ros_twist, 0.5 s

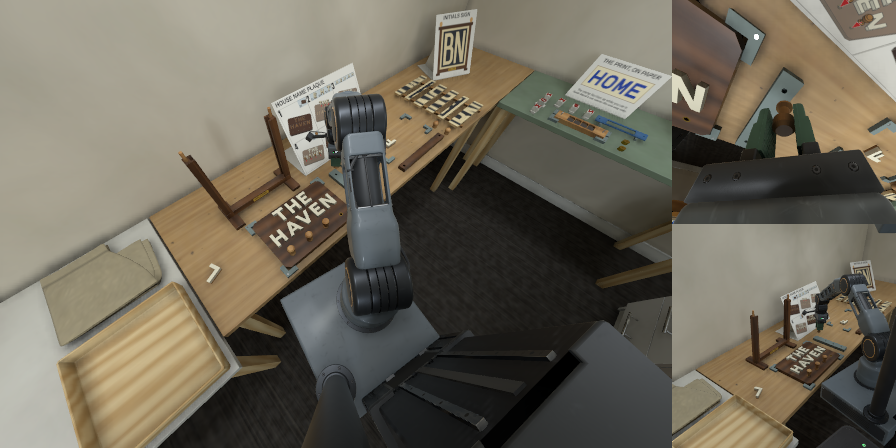R 568 -214 848, -1 0 -100, 84 -55 -1, 24. Base. Head -31 60. Camera -3 132 1497, 43 -26 -87, -52 -86 0

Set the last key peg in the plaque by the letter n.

twist: {linear: {x: -0.020, y: 0.008, z: 0.051}, angular: {x: -0.18, y: -0.33, z: 0.29}}
gripper: {position: 0.000}
cmd_vel: {linear: {x: 0.000, y: 0.000}, angular: {z: 0.000}}
head: {pan: 0.00, tilt: 0.00}
